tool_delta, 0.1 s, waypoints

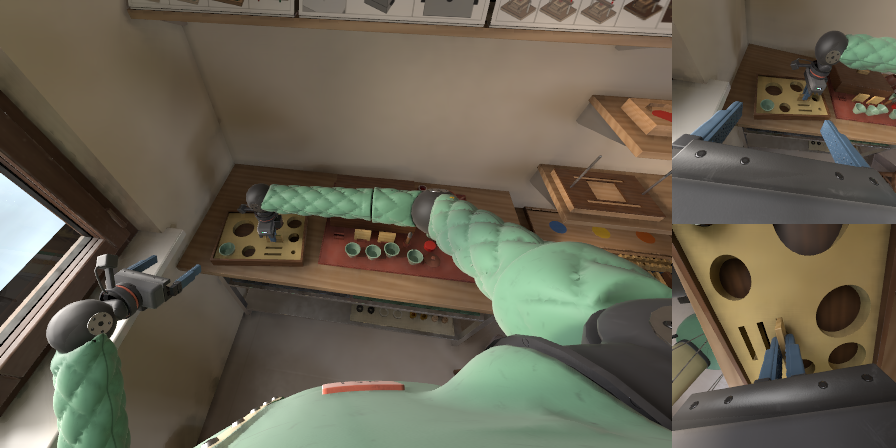R -227 807 561, 0 100 0, 2 0 100, 7. L -393 579 318, 19 50 84, 98 0 -22, 110. Base. Head -13 52. Camera 866, 0 79 61, 100 0 0

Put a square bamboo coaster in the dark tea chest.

R501500500500500501509 L500500500500500500500 B500500500 E501500
